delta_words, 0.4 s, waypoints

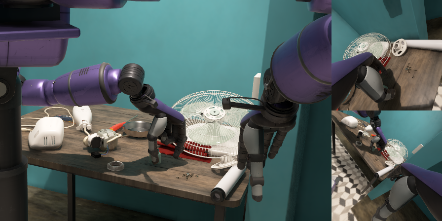R 261 494 1129, 0 100 0, 1 0 100, 168, tips 26 -19 216, 37 182 218, 7 183 219, -22 184 213, -49 181 180. L 33 610 1556, 0 100 0, -78 0 -63, 45, tips 26 -33 218, 27 -131 219, 11 -76 130, -17 -70 116, -38 -68 104. Camera 1406, 1 27 96, 100 -5 0

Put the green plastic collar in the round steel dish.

R right 0t500500500i500500500m500500500r500500500l500500500 L left 4 tipaway 0 close 1t500500500i500500500m500500501r500500499l501500500
